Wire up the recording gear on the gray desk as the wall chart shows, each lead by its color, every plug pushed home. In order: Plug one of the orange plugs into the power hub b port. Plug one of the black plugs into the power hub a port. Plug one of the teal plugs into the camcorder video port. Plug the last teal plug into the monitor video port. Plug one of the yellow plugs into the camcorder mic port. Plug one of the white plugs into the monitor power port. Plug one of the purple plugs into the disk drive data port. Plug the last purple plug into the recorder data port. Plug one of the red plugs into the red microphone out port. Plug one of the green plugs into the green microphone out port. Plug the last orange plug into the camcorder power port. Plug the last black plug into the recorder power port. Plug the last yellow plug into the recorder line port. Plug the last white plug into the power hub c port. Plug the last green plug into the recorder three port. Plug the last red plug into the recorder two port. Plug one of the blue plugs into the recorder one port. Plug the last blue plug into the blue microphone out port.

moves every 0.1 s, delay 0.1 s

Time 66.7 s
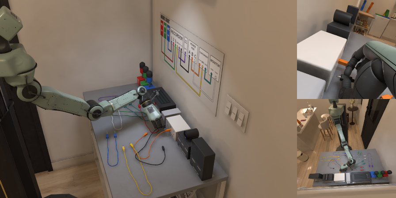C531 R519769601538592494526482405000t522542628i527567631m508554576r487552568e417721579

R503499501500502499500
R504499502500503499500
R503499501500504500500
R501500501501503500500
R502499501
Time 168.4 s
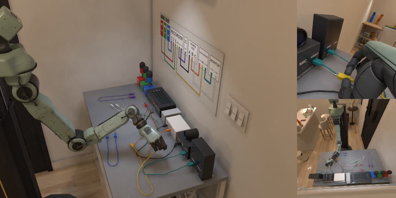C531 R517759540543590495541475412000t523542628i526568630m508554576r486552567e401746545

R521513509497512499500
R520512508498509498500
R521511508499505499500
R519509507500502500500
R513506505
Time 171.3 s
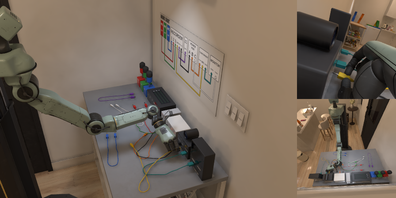C531 R538769547542588479520469407000t524542628i526568630m508554576r486552567e423728556

R505500502
R506500502
R506500503
R506500503
R506499503
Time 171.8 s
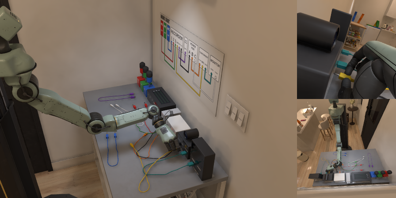C531 R539769547542588479520469407000t523542628i526568630m508554576r486552567e424727556

R506499503
hold
R506500502
R506500502
R505500503
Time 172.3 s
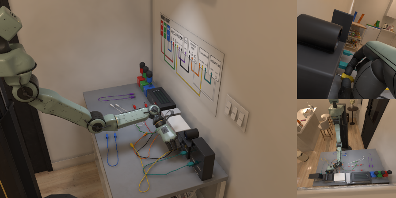C531 R540769548542588479520469407000t523542628i526568630m508554576r486552567e426725556

R505500503
R506500503
R506500503
R506499503
R506499503
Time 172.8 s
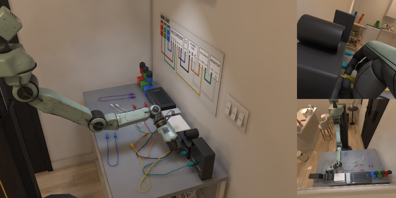C531 R541769548542588479520469407000t523542628i526568630m508554576r486552567e427724557

hold
R506500503
hold
hold
hold
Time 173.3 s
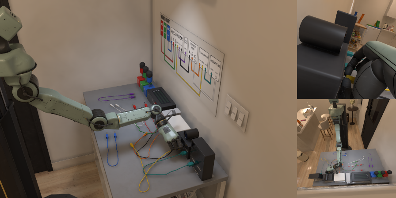C531 R542769548542588479519469407000t523542628i526568630m508554576r486552567e428723557

R501500502
R499500502
R497501501
R495501499
R495500498
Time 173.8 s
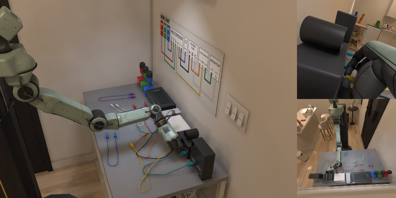C531 R542769549542588480520469407000t524542628i526568630m508554576r486552567e427724557

R495499499
R495500499
R495501499
hold
hold
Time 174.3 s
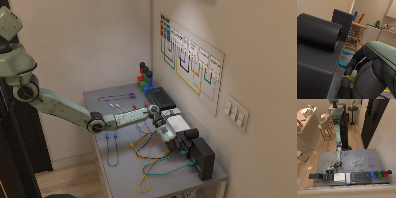C531 R539769548542588480520469407000t524542628i526567630m508554576r486552567e424727556

hold
hold
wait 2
R501500499500499500500
R502500499500498501500
R503500500500497501500
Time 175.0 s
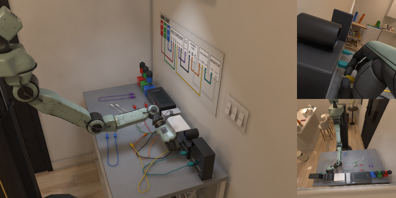C531 R539769548542588480521469407000t524542628i526567630m508554576r486552567e424727556

R503499500500496500500
R503500499500496500500
R502500499500497501500
R502500500500498501500
R502500500500498500500
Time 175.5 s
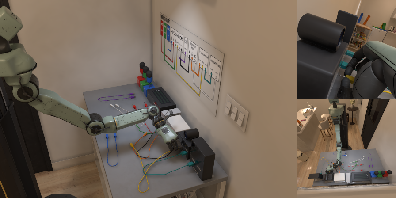C531 R541769548542589482527469409000t524542628i526567630m508554576r486552567e423728555

R502500500
R501500501
R501500501
R502500501
hold
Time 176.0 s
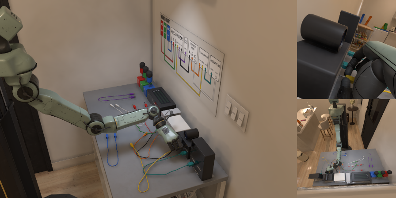C531 R542769548542589483528469409000t524542628i526567630m508554576r486552567e424728555

R502499501
R502500501
R502500501
R503500500
R503500500
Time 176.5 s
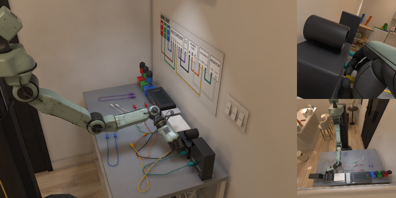C531 R543769549542589483528469409000t524542628i526567630m508554576r486552567e425727555

R503500501
R500500500
hold
hold
hold
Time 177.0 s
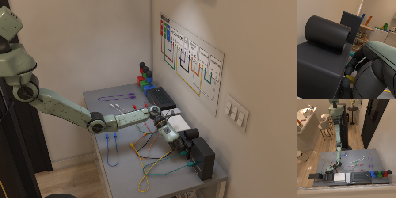C531 R543769549542589483528469409000t524542628i526567630m508554576r486552567e425726555

hold
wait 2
R500500499
R501500500
R502500500
hold
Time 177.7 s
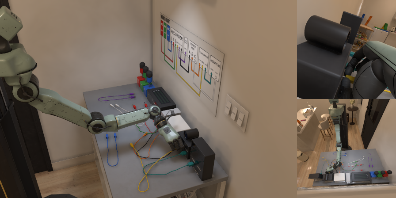C531 R543769549542589483528469409000t524542628i526567630m508554576r486552567e426726555

R502500501
R503500501
hold
R503500501
hold
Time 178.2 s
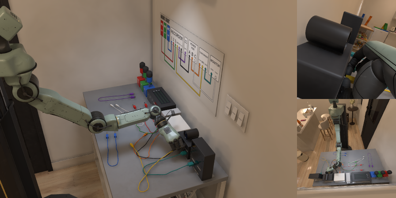C531 R544769549542589483528469409000t524542628i526567630m508554576r486552567e426725556

R504500501
hold
R501501500
hold
R501501500
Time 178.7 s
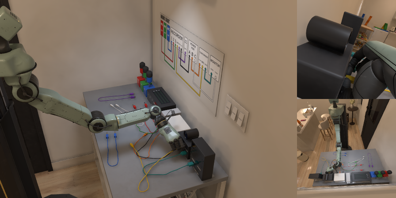C531 R544769549542589483528469409000t524542628i526567630m508554576r486552567e426725556

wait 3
Rt502513495
Rt501506498i500494497
Rt500499500i500499500
Ri500501500
hold
Rt500499500i500501500
